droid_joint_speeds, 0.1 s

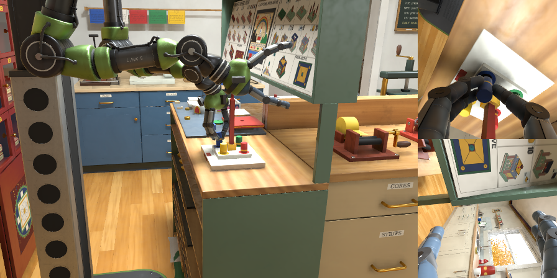R joints 10 -27 126 0 -46 0, 506 -296 1162, 98 -17 5, -5 1 100, 126, tips 0 -75 146, 12 74 147, -12 74 147. L joints -42 -6 98 -34 -72 -99, 405 -14 929, 5 -19 -98, 87 49 -5, 11, tips 0 14 145, 12 -13 146, -12 -16 146. Torso joints 816. Base. Camera 158 -1148 1277, 18 94 -30, 98 -18 1

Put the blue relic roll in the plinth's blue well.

[0.00, 0.00, 0.00, 0.00, 0.00, 0.00, 0.00, 0.000, 0.000, 0.000, 0.000, 0.000, 0.000, 0.000, 0.000, 0.000, 0.00, 0.01, -0.02, 0.01, -0.04, -0.03, 1.00, 0.000, 0.000, 0.000, 0.000, 0.000, 0.000, 0.000, 0.000, 0.000, 0.000, 0.000, 0.000, 0.00]
